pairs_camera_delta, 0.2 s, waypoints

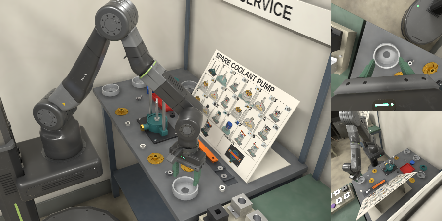R 68 226 1120, -1 83 55, -84 -31 45, 68. Base. Camera 873, 0 -83 -55

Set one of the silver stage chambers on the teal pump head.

position x=+0 y=+6 z=+2 rotation rx=-0.2 ry=+0.2 rz=-0.1 | base forward=+0 left=+0 turn_left=+0.0
